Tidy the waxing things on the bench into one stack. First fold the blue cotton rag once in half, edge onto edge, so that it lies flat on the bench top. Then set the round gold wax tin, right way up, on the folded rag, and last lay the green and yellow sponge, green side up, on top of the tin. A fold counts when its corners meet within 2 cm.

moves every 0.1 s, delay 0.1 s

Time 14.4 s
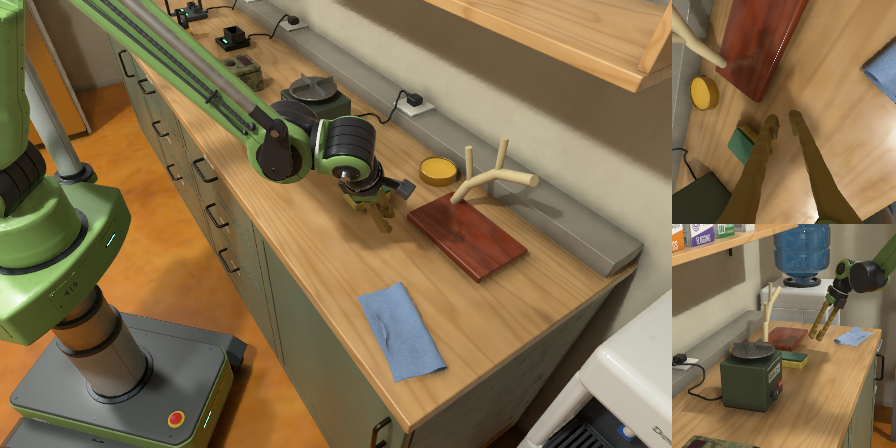C545 R526658412530590531481538410016e394515403

R506500532489487506513
R507500532490487506500
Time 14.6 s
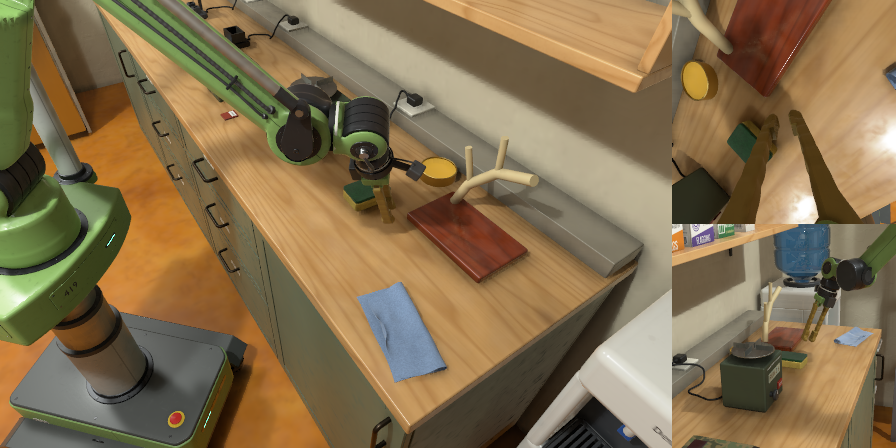C545 R528659419522594526488529405016e396516407

R508500531490487506527
R510499530489487506500
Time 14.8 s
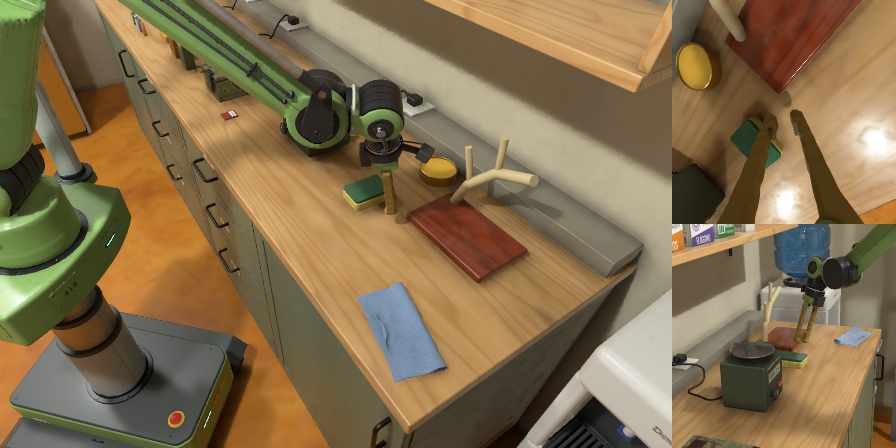C545 R529659426516597520497521402024e400518411

R511498529489487506528
R512499528490487506500
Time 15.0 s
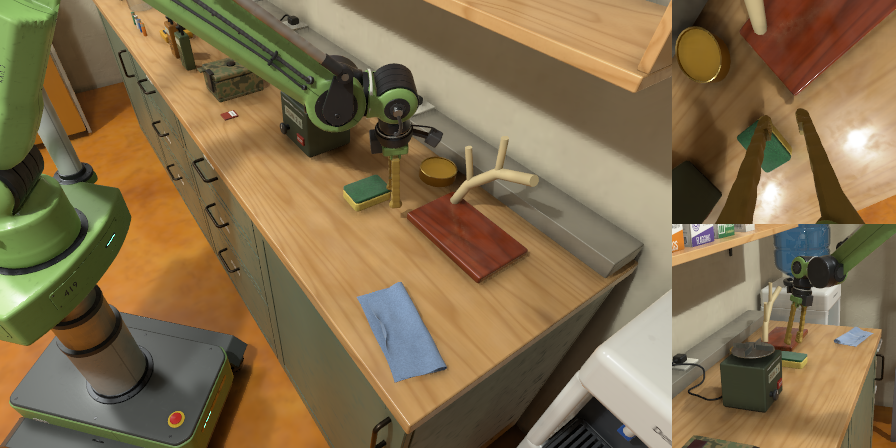C545 R532659432509599513506512401041e403520415

R514499529490487505524
R519499531493487504500
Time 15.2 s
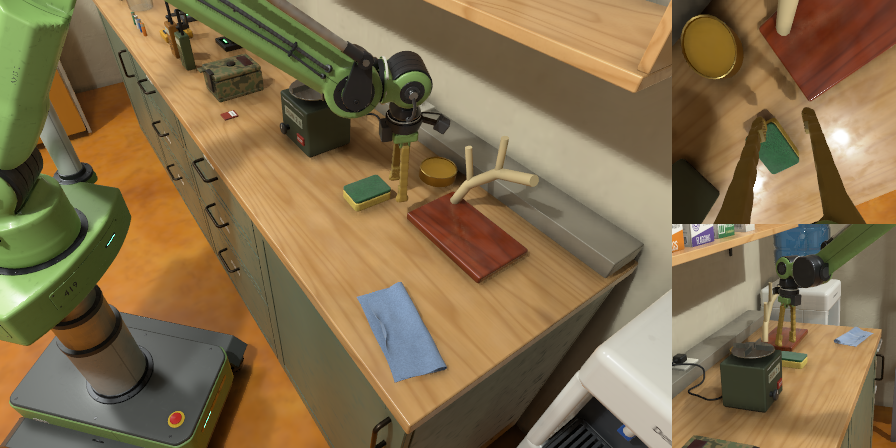C545 R535659439504600506516505401059e408523419

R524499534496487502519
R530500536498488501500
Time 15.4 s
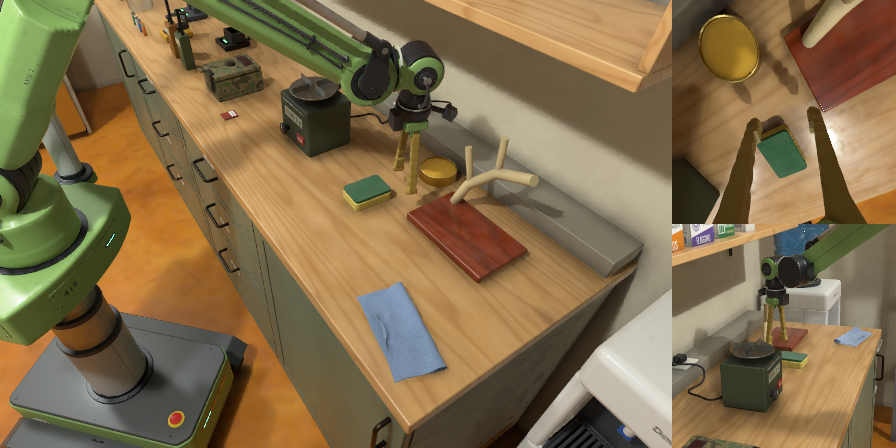C545 R540659446500600501526501403071e412527423

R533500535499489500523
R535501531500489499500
